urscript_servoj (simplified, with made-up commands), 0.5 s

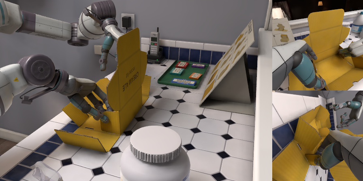R joints 97 39 -74 113 59 -46 -36, 744 46 57, 67 9 -73, -12 99 1, 0, tips 20 49 152, 29 66 154, 6 65 153. L joints 61 64 -20 123 73 -67 45, 660 258 137, 2 -46 -89, -99 9 -7, 52, tips 21 -8 153, 21 -108 155, 9 -54 92. Torso joints 424. Base. Camera 1149 -580 474, -39 82 -41, 90 43 0
right: servoj([1.6919, 0.6846, -1.2879, 1.9678, 1.0245, -0.8045, -0.6251])
right: rq_move(255)
right: set_thumb([0.020, 0.049, 0.152])
right: set_index([0.029, 0.066, 0.154])
right: set_middle([0.006, 0.065, 0.153])
left: servoj([1.0620, 1.1167, -0.3506, 2.1461, 1.2665, -1.1622, 0.7887])
left: rq_move(143)
left: set_thumb([0.021, -0.008, 0.153])
left: set_index([0.021, -0.108, 0.155])
left: set_middle([0.009, -0.054, 0.092])
set_torso([0.424])
set_base([0.000, 0.000, 0.0000])

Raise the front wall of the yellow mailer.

right: servoj([1.6886, 0.6793, -1.2963, 1.9510, 1.0335, -0.8043, -0.6350])
right: set_thumb([0.024, 0.071, 0.143])
right: set_index([0.029, 0.049, 0.147])
right: set_middle([0.007, 0.059, 0.151])
left: servoj([0.7333, 1.3981, -0.2115, 2.2339, 1.2207, -0.7955, 1.2443])
left: set_thumb([0.021, -0.009, 0.153])
left: set_index([0.021, -0.107, 0.155])
